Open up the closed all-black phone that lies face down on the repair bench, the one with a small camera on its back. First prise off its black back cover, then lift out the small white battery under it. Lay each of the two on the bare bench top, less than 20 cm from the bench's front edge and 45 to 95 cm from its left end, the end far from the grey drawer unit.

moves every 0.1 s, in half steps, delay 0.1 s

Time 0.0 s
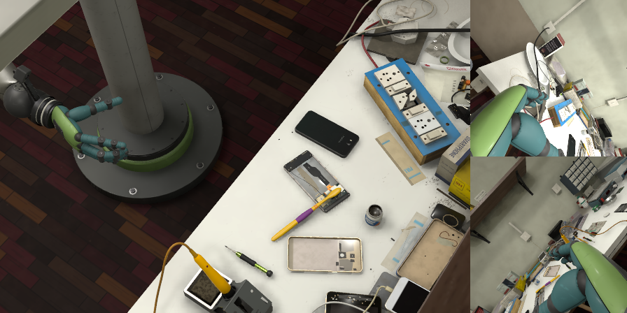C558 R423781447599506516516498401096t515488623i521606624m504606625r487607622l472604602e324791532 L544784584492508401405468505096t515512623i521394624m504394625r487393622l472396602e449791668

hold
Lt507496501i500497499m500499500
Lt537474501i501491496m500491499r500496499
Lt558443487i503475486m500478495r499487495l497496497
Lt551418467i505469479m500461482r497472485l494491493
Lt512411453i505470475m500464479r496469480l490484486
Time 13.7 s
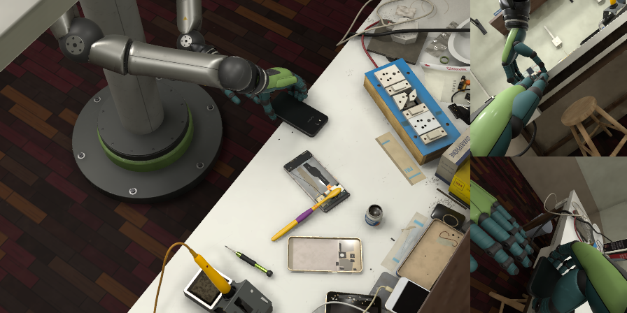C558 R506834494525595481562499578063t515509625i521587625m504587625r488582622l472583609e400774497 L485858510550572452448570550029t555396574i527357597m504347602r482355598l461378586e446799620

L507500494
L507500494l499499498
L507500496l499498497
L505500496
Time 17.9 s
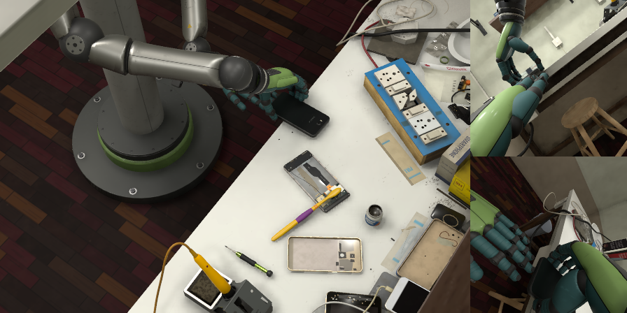C558 R506833494525595481563499578063t514508624i521586625m504587625r487582621l472583609e401774496 L488860507552570451450571549031t555396574i527357597m504343598r482355598l460377585e449798615

R497498503 Lm499508509
Lm501501501
Rr500502500 Lm501497497
L497500503m501497496
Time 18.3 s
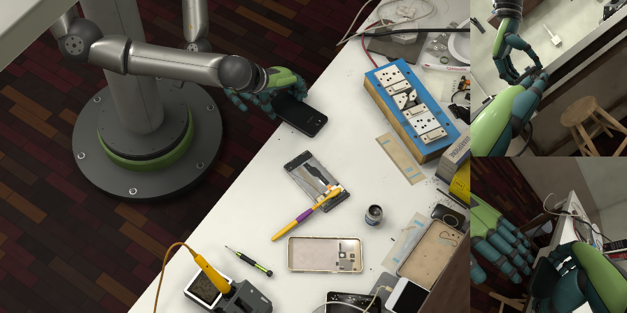C558 R506833494524595481562499578063t516508624i522586625m504587625r487579621l472583609e400774496 L489861507550572452448570550029t555396574i527357597m504348604r482355598l460377585e449798614

L485500513
R500500500r500498500 L475498520
R500504500 L482488516
R500506500 L495480506
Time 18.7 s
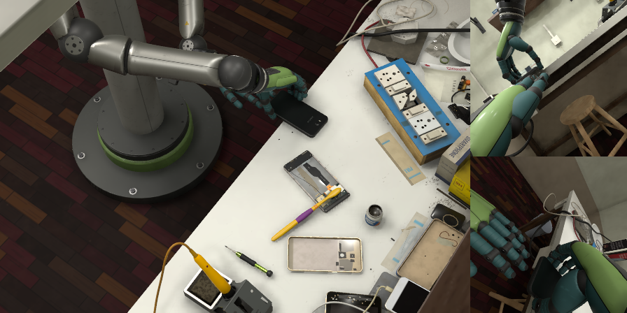C558 R506833494525595481562499578063t516508624i522586625m504587625r487580621l472583609e400774496 L485860510550572452448570550029t555396574i527357597m504347602r482355598l460377585e447799617

R500506500t501529496r500501500 L500486500
R500502500 L500494500
hold
L500500500
hold
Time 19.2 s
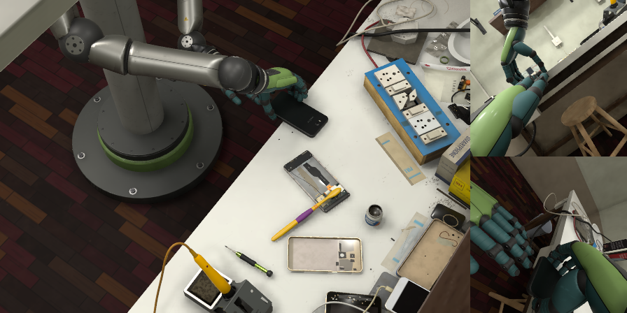C558 R506834494525595481562499578063t516508625i522587625m504587625r487579621l472583609e400774497 L485858510550572452448570550029t555396574i527357597m504347602r482355598l460377585e447799620

L503506497
L507512494
L507514494
L505514496
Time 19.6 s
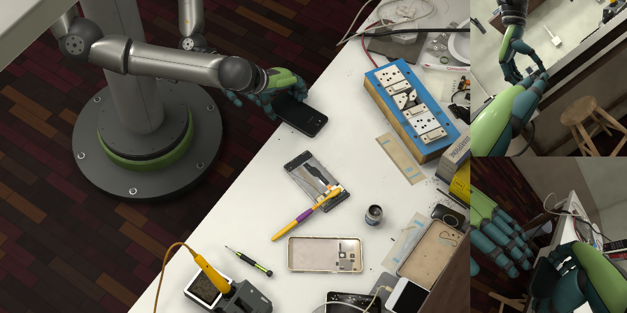C558 R506834494525595481562499578063t516508625i522587625m504587625r487579621l472583609e400774497 L486860509550572452448570550029t555396574i527357597m504347602r482355598l460377585e447799619

L505508496
L505498496
L503492497
L500490500
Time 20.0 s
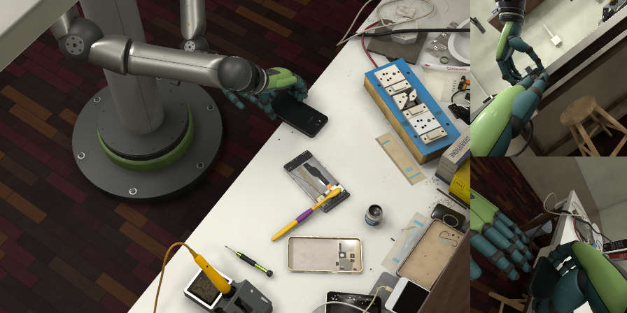C558 R506834494525595481562499578063t516508625i522587625m504587625r487579621l472583609e400774497 L487860508550572452448570550029t555396574i527357597m504347602r482355598l460377585e448798616

L500490500
L500492500
hold
Lm500500501
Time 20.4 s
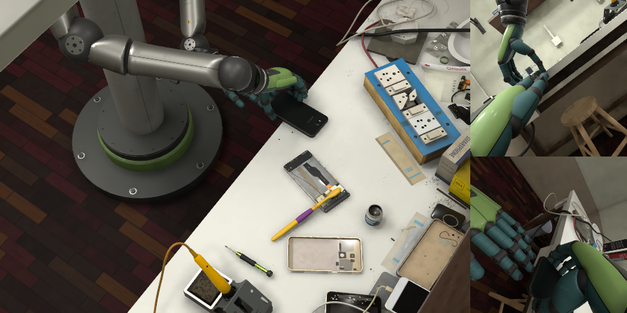C558 R506834494525595481562499578063t516509625i522587625m504587625r487579621l472583609e400774497 L487858508550572452448570550029t555396574i527357597m504348603r482355598l460377585e448799618

Lm501499499
hold
Rt500529496r501501501
L500498500m500499499
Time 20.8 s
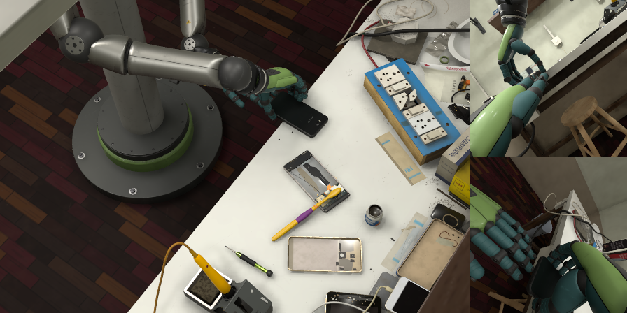C558 R506834494525595481562499578063t516509625i522587625m504587625r487579621l472583609e400774497 L487859508550572452448570550029t555396574i527357597m505347603r482355598l460377585e448799618

hold
L501498502
L500496500
L503498497m500498498
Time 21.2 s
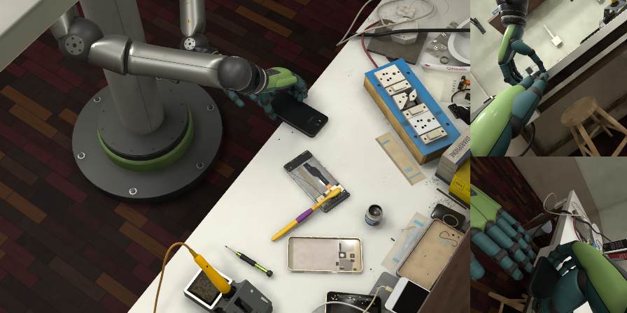C558 R506834494525595481563499578063t516508625i522587625m504587625r487579621l472583609e400774497 L487858508550572452448569550029t555396574i527357597m505348604r482355598l460377585e448799618

L508498493
L507498494m499497497
Lm499497496
Lm499497496
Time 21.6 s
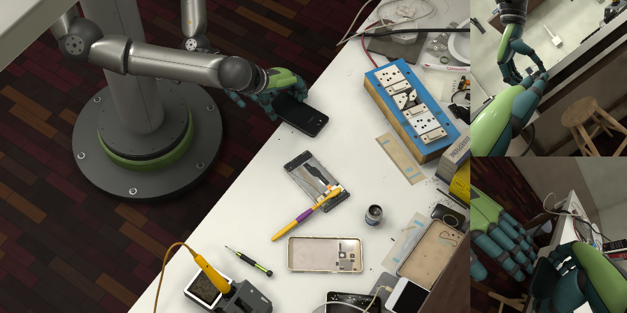C558 R506833494525595481563499578063t515509625i522586625m504587625r487579621l472583609e400774497 L488858508550572452448570550029t555396574i527357597m504348604r482355598l460377585e448799617

Lm499498497
Lm499495495
L497498503m500495494
L492498507
L492500507
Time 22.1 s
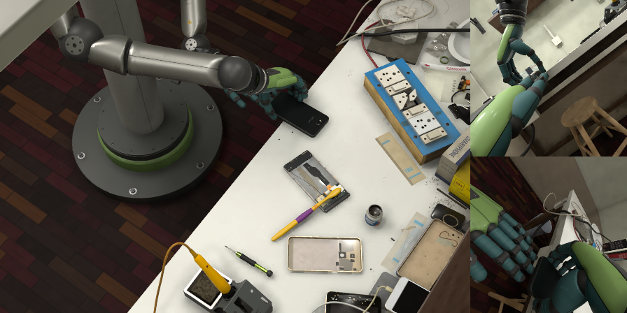C558 R506833494525595481563499578063t515509625i522587625m504587625r487579621l472583609e400774497 L487858508550572452448569550029t555396574i527357597m504348604r482355598l460377585e448799618

L497500503m500495494
L503498497m500495494
L508498493
L508498493
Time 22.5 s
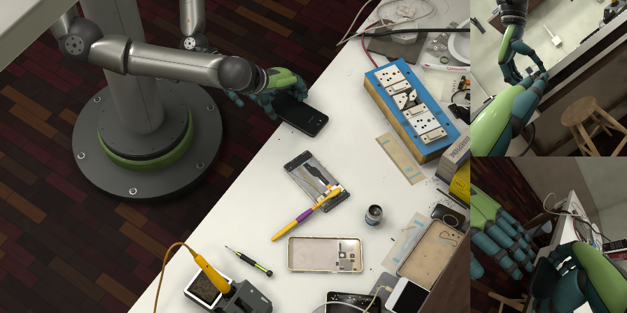C558 R506833494525595481563499578063t514509625i522586625m504587625r487579621l472583609e400774497 L487858508550572452448569550030t555396574i527357597m504346602r482355598l460377585e448799618

Rt504529496i499486500r501499500
hold
hold
L505498496m499497496
Rt506529496i499485499m499488499 L508500493
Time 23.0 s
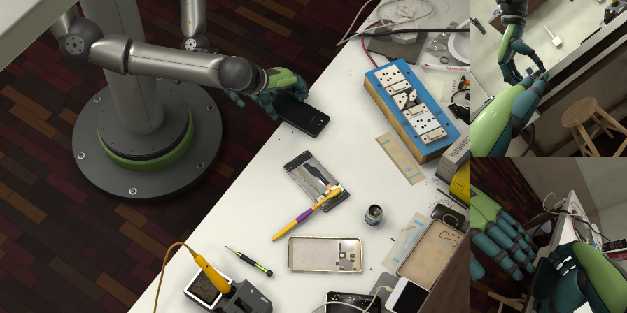C558 R506833494525595481563499578063t513509624i521586626m504587625r487580621l472583609e401774497 L487858508551571452448570550030t555396574i527357597m505346601r482355598l460377585e448799617

R497504503 L508502493
R497502503 L508504493
L508504493
R495502504t506529496r500501500 L507506496m500499499
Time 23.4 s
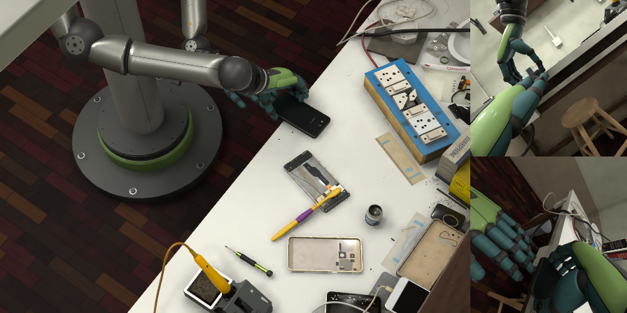C558 R507833494525595481563499578063t513509624i520587626m503587626r488579621l472583609e401774496 L488859507551571451449571549031t555396574i527357597m504344599r482355598l460377585e449798616

R495500506 L507506496
L507506496m500501501
L505504496
Lm500503504
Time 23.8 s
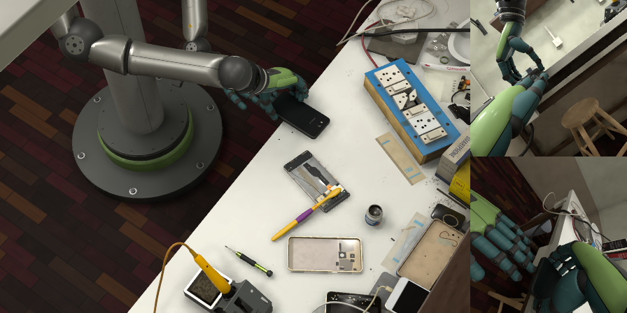C558 R506833493525595481563499578063t514509625i520587626m503587626r488579621l472583609e401774496 L488860507552570451449571549032t555396574i527357597m504342596r482355598l460377585e449798615

Lm500503503
R497500505 Lm500503504
L505504496m500504505
L507506496m500506507
R497498505 L509508495m500507508
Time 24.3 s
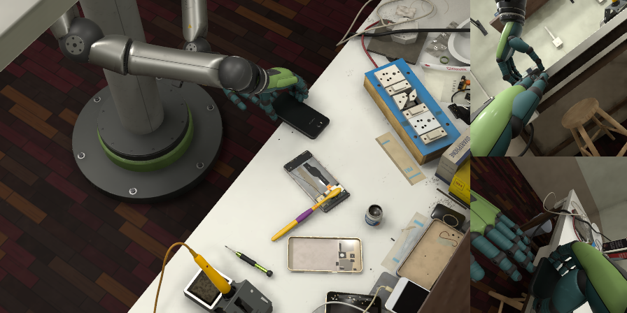C558 R506833493525595481563500578063t514509625i520587626m503587626r488580621l472583609e401774496 L488860507552570451450572548032t555396574i527357597m504343597r482355598l460377585e449798614

L509508495m500505507
L508510493
Ri501485499m502488498r500499500 L508506493m500506507
Lm500506507
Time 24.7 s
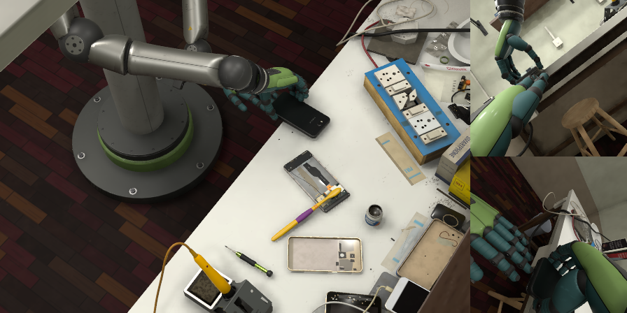C558 R506833493525595481563499578063t514509625i519587626m503587626r487580621l472583609e401774496 L489861506552570450450572548031t555396574i527357597m504344599r482355598l460377585e449798613

hold
Lm500507507
L506504498m500507507
L497496505m500507508
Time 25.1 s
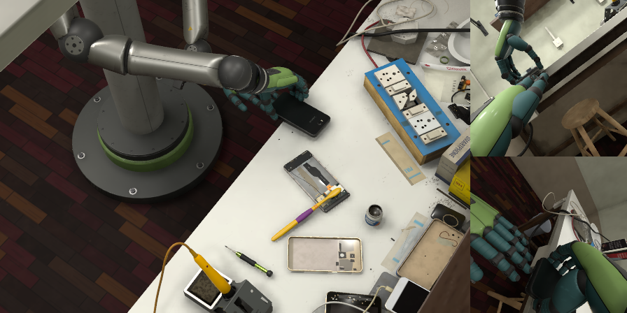C558 R506832493526595481563499578063t514509625i520587626m504587626r487580621l472583609e400774496 L489861506552569450450572548030t555396574i527357597m504346601r482355598l460377585e449798613

R495502506 L487490512m500507507
R499496502 L481490514m500500501
R500486500t501529496r500502500 L482494516m500496495
R499466490500506500500 L488494510m500495494
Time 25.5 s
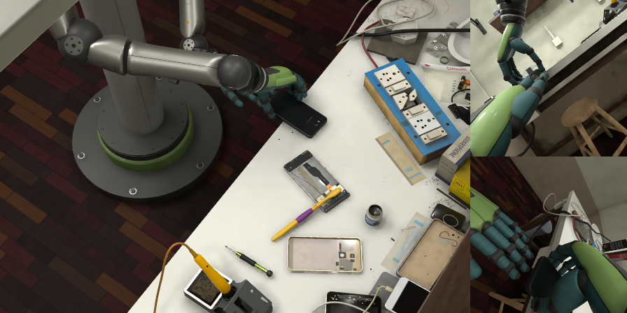C558 R506832494525595481562499578063t518509625i521587626m504587626r488579621l472583609e400774496 L486858509551571452448570549028t555396574i527357597m504350606r482355598l460377585e447799619

R495450476500514500500 L493494506m500497496
R490464459502524499500t499528496i501485499m500488498r500498500 L500494500
R488486445502532501500 L503498497
R486498439502536501500 L507500494
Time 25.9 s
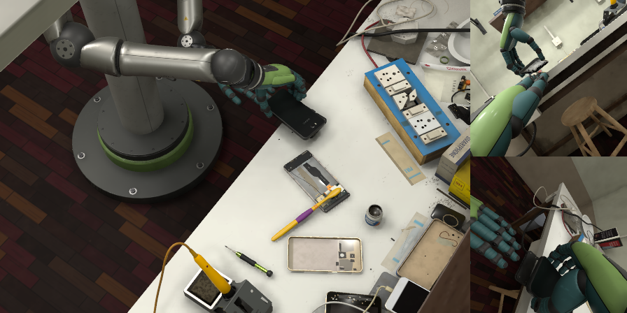C558 R504825487522595479572499569063t517509625i521587626m504587626r488580621l472583609e397773493 L485858510550572452448570550029t555396574i527357597m504347602r482355598l460377585e447799620

R486498439500536500500r500502500 L510500493
R486500439500536500500 L514500490
R487500441502534499500 L516500485
R486500439502534499500r500498500 L520500482
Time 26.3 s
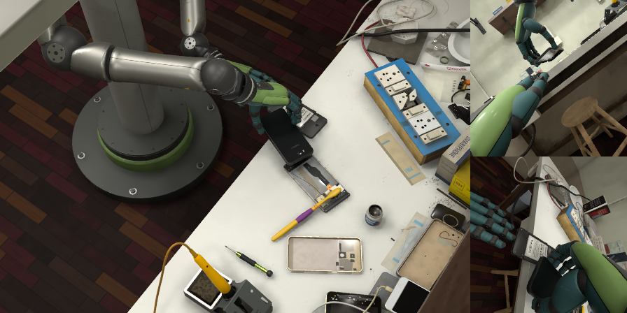C558 R501825474515596475588499547063t516509625i522587626m504587626r487580621l472583609e393773490 L487858508550572452448570550030t555396574i527357597m504347602r482355598l460377585e448799618

R486498439501536502500 L522500483
R486498439501536502500 L522500483
R486498439500534500500r500502500 L520500484
R486500437500536500500 L518498484
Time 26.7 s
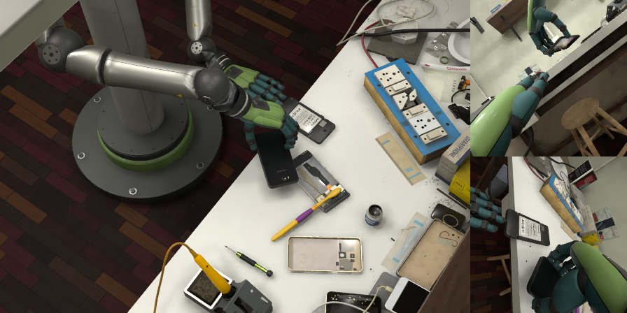C558 R497824459506596473598499518063t516509625i522587626m504587626r488579621l472583609e391773489 L493858503550572452448570550029t555396574i527357597m504347602r482355598l460377585e451797613

R487500441500536500500 L514500490
R489498441502536499500t500528496r500498500 L509500495
R486500439502534499500
R488510445500530500500 L495500504
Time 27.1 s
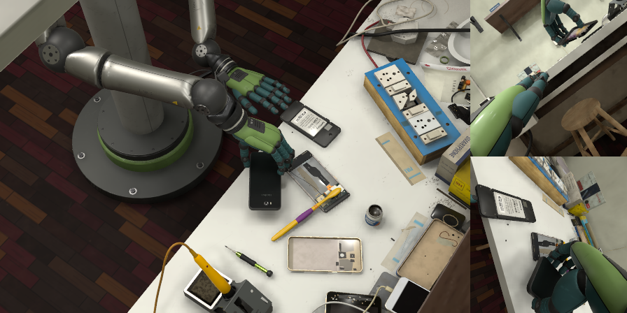C558 R494824445499596474600499491063t516509625i522587626m504587626r488579621l472583609e392772489 L495858502550572452448570550029t555396574i527357597m504347602r482355598l460377585e452797611

R489524455501526502500r500502500 L492500507
R494528473501516502500 L493500506
R499524490498506501500
R500514500r500498500
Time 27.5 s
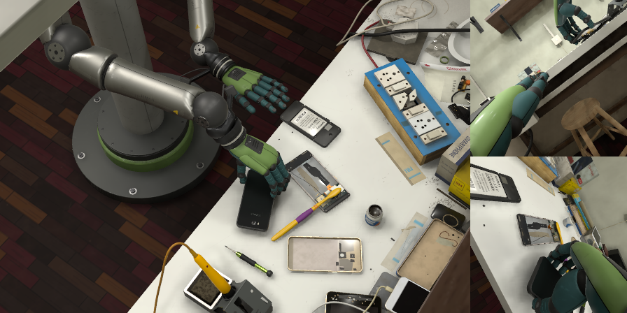C558 R492829439494597475598500478063t516509625i522587626m504587626r487580621l472583609e395771489 L493858503550572452448570550029t555396574i527357597m504347602r482355598l460377585e451797612

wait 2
Rr500502500
hold
R500504500
R500508500r500498500
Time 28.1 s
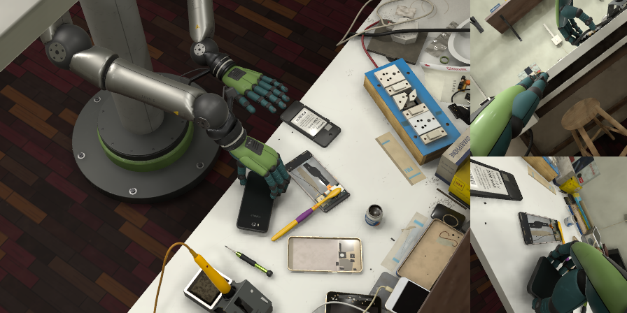C558 R492830439495596474598500478063t516509625i522587626m504587626r487580621l472583609e395771490 L493857503550572452448570550029t555396574i527357597m504347602r482355598l460377585e452797612

R500510500
R502510499
R502508499t500528496r500502500
R500506500
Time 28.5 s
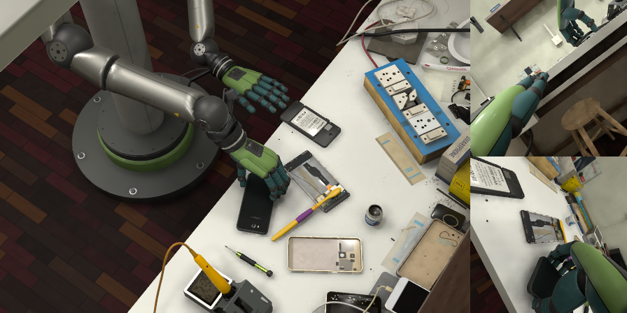C558 R493832439495596474598500479063t516509625i522587626m504587626r487578621l472583609e396771490 L493857503550572452448570550029t555396574i527357597m504347602r482355598l460377585e451797612

R500500500
Rr500498500
R500500500
hold
Rt501528496r500502500
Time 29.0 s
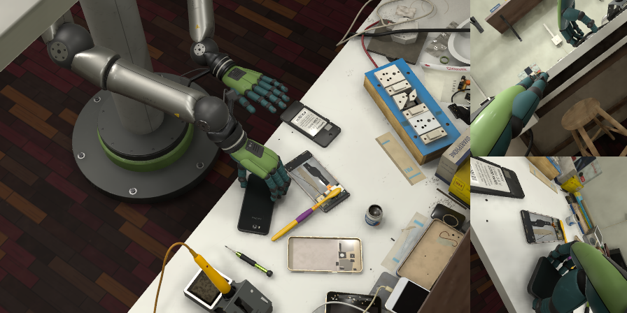C558 R493832439495596474598500478063t515509625i522587626m504587626r487579621l472583609e396771490 L493857503550572452448570550029t555396574i527357597m504347602r482355598l460377585e451797612

hold
Rt501527496i499486499m500488498
Rt500513499i500493500m500494499r500499500
R500498500t500499500i501500500m500500501
Ri500501500m500501500r500499500l500501500
Rt500499500i500502500m500502500r500501500l500502500
Rt500499500i500502500m500502500r500503500l500503500
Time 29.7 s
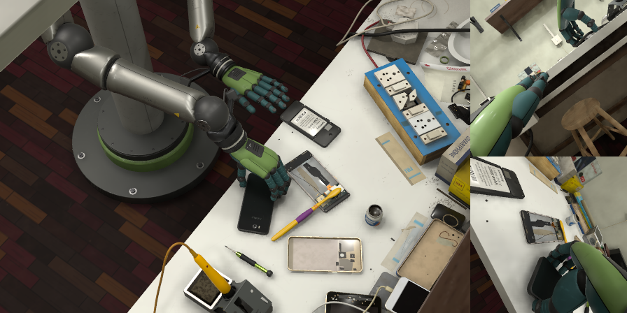C558 R493832439495596474598500478067t515506625i522588625m504589626r487579621l472583609e396771490 L493857503550572452448570550029t555396574i527357597m504347602r482355598l460377585e451797612

Rt500497500i500503500m500503500r500504500l500503500
R499478504t500490500i500508500m500508500r500514500l501509499
R501446512501502498500t500491500m500507499r500514500l501510498
R509440531506508492500i499504500m500504500r500512500
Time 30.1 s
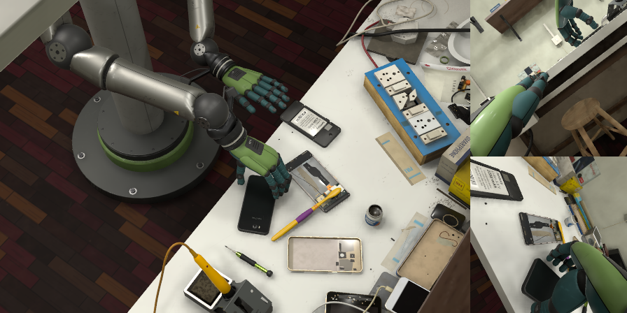C558 R493829440495596474598499478079t515500625i522594626m504594626r487589622l472591608e395771490 L493857503550572452448570550029t555396574i527357597m504347602r482355598l460377585e451797612

R517462558513516488500t500499500m500501500l500504498
R521478579516520485500
R522482583516520483500
R521484579516520483500l499503499
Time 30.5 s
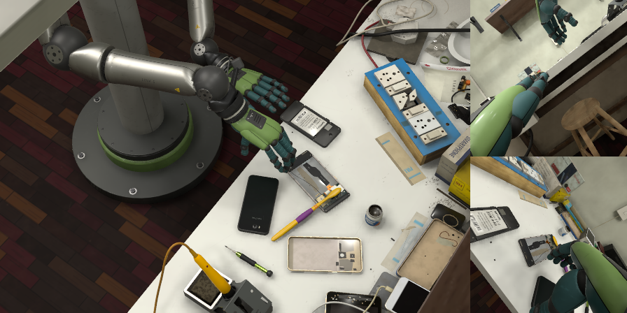C558 R497820456504599484593491464085t515497625i521596626m504597626r487597621l473594607e392778495 L493857503550572452448570550029t555396574i527357597m504347602r482355598l460377585e452797612

R523484579518520482500e496524530
R519488563513516488500e495512512
R511494536507508494500
R505498515503502497500
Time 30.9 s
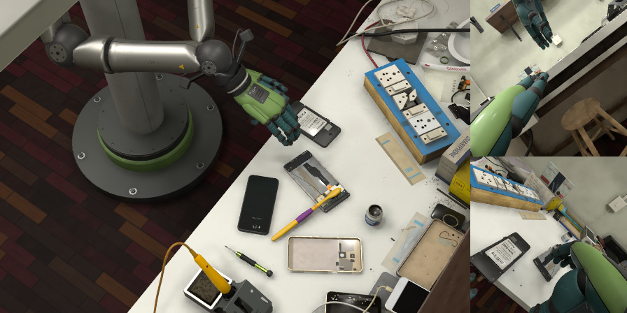C558 R501817469511599492587486453085t515497625i521596626m504597626r487597621l472597606e391781499 L493857503550572452448570550029t555396574i527357597m504347602r482355598l460377585e452797612

hold
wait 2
R500500500i500501500m500498499
Rt500498500i498503500m500482496r500491500l500498501
Rt500494499i496506499m500462482r500469492l502477504
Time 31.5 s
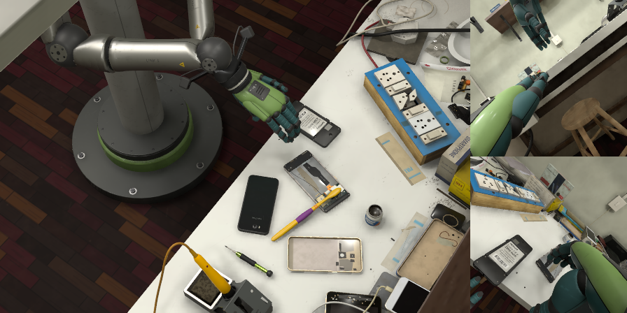C558 R501817470512599493587486453084t515497625i521597626m504595625r487597621l472597606e391781500 L493857503550572452448570550029t555396574i527357597m504347602r482355598l460377585e452797612

Rt501492499i495507499m501453460r502446466l506450491
Rt501493498i496506498m502466458r503454449l507445464
Rr502477455l504467452
Rr501496476l501491464
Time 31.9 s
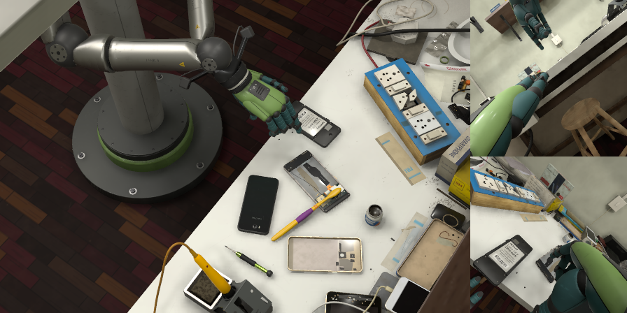C558 R501817470512599493587486453072t515488623i516605624m506545584r490541581l479540586e391781500 L493857503550572452448570550029t555396574i527357597m504347602r482355598l460377585e451797612

Rm500499494
Rt501499500m500500495r500500498l500501496
Rl501500498
Rt500500501
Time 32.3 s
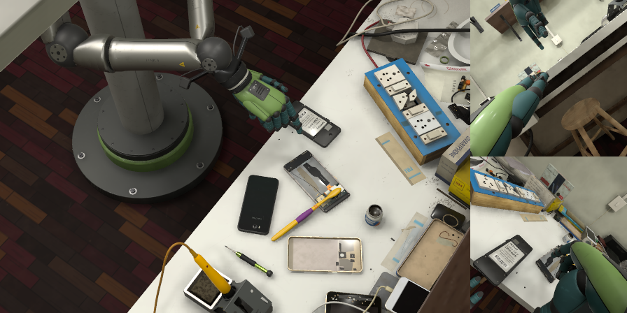C558 R501817470512599493587486453072t516488623i515606623m506544575r490540567l478539561e391781500 L493857503550572452448570550029t555396574i527357597m504347602r482355598l460377585e451797612

Rt499500500
Rl500500499
hold
hold
hold
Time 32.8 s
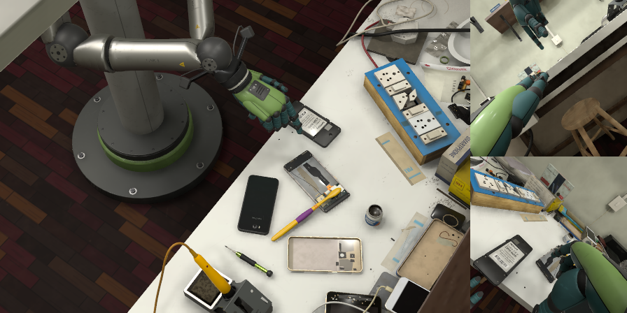C558 R501817470512599493587486453073t515487623i515606623m506544574r490540566l479539560e391781500 L493857503550572452448570550029t555396574i527357597m504347602r482355598l460377585e451797612

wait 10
R523510514515506500500t500506502i500489502
R547522526529512500500t500512502i500484502
R558524533533512499500t500514501i500483501
R555524532533512499500t500511500i500494500
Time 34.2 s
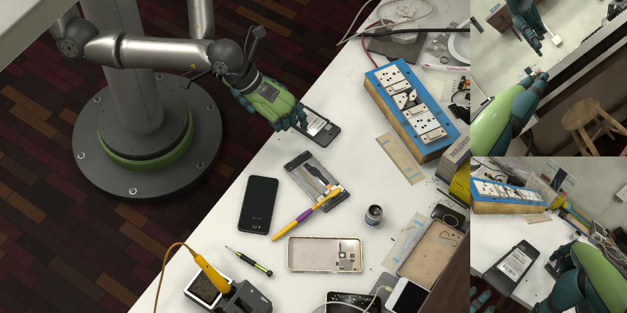C558 R508820474512599506584493447058t515496625i515593625m506544574r490540566l479539560e397780502 L493857503550572452448570550029t555396574i527357597m504347602r482355598l460377585e451797612

R554526528531512499500t500509499i500495500
R549530525529512500500t500503500i500493500
R530530516518508499500t500515500i501480499m500500498r500500498l500501498
R510524505t500503500i500497500m500499500r500500499l500501500
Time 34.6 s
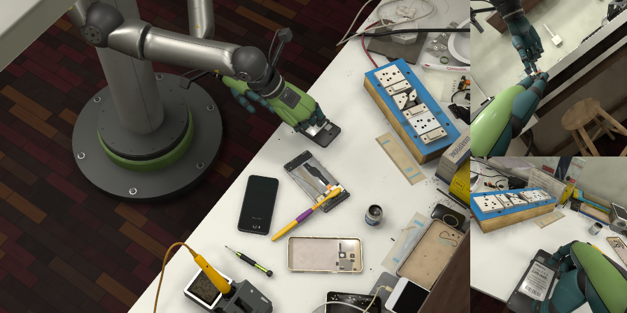C558 R519827481514595528579506439040t515507625i515580625m506544574r490540566l479539559e412774508 L493857503550572452448570550029t555396574i527357597m504347602r482355598l460377585e451797612

R500514500i500505500m500500501r500500501
Rm500500501r500500501l501500501
hold
hold
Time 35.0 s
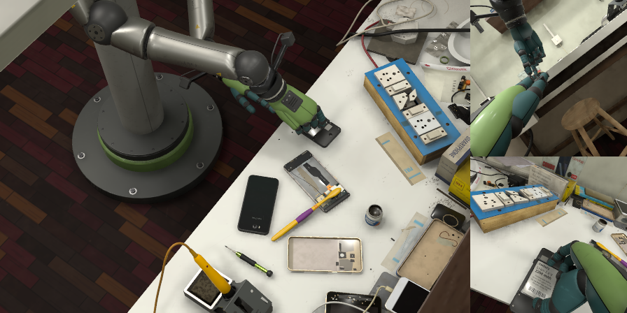C558 R519829481515595528579506439040t515509624i515585625m506544574r490540566l479540559e412774508 L493857503550572452448570550029t555396574i527357597m504347602r482355598l460377585e451797612

hold
R500504500500496500500
R500508500
R500510500500498500500
R501510502
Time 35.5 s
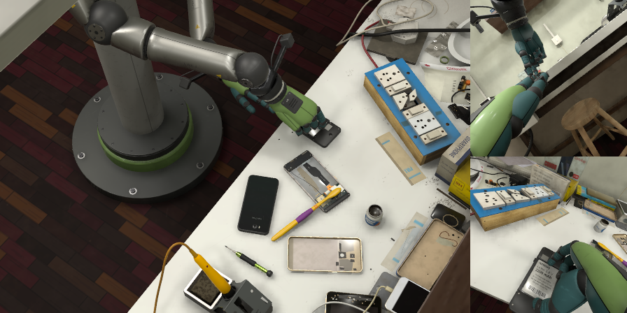C558 R519830481514595528580506441041t515509624i515585625m506544574r490540566l479539559e412773508 L493857503550572452448570550029t555396574i527357597m504347602r482355598l460377585e452797612

R502508501
R500500500
hold
hold
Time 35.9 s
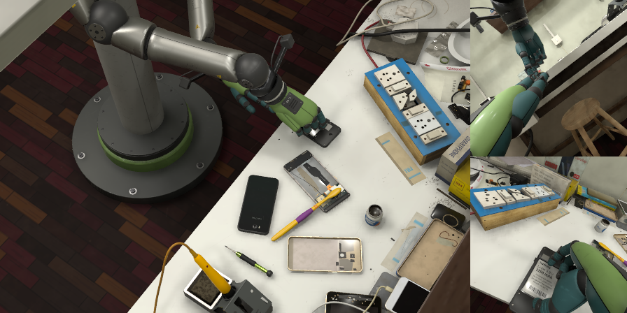C558 R519831481514595528580506441041t515509624i515585625m506544574r490540566l479539559e413773508 L493857503550572452448570550029t555396574i527357597m504347602r482355598l460377585e452797612

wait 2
Ri499501500
hold
R499500502
R499502502
R497502503
R497502503
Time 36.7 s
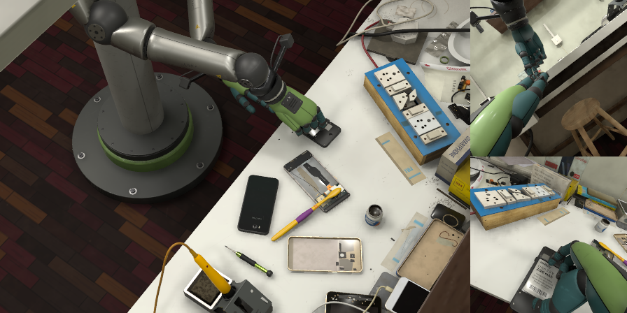C558 R519830482514595528580506441042t516508624i514587625m506544574r490540566l479539559e412774508 L493857503550572452448570550029t555396574i527357597m504347602r482355598l460377585e451797612

R497502503i501499500
R497502503i501498501
R497500503
R497500503
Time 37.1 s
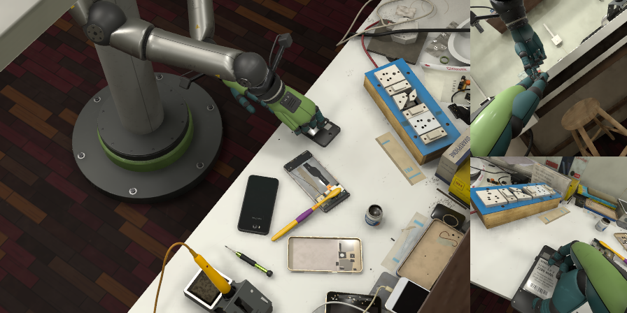C558 R518831482514595528580506441042t516508624i515586626m506544574r490540566l479539559e411775509 L493857503550572452448570550029t555396574i527357597m504347602r482355598l460377585e451797612

R497500503i500498500
R497500503
hold
R497502503
